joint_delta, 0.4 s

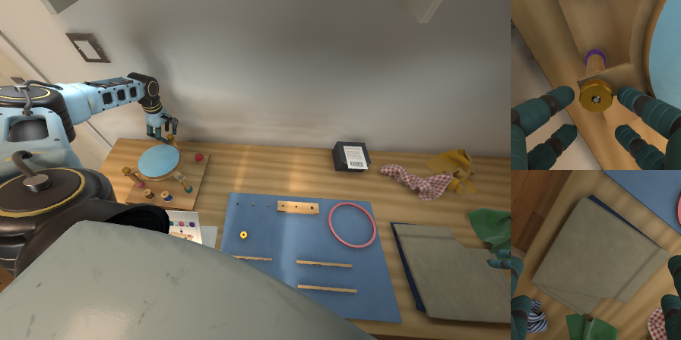R joints 86 94 -89 113 89 -87 -41, 377 -440 282, 0 0 -100, 50 87 1, 112, tips 19 -66 131, 19 66 131, -19 66 131, -19 -66 131. L joints 67 77 -93 64 91 -65 -10, 414 608 140, -1 8 -100, -100 -4 1, 33, tips 19 25 131, 19 -25 131, -19 -24 131, -19 25 131. Torso joints 811. Base. Head 29 57. Camera 113 33 718, 47 26 -84, 48 -88 0

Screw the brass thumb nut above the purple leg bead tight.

R500499500500500499501500i500500500m500500500r500500500 L494502503505498514436499t500500501i500499500m500499500r500499501 B500500500 E500499
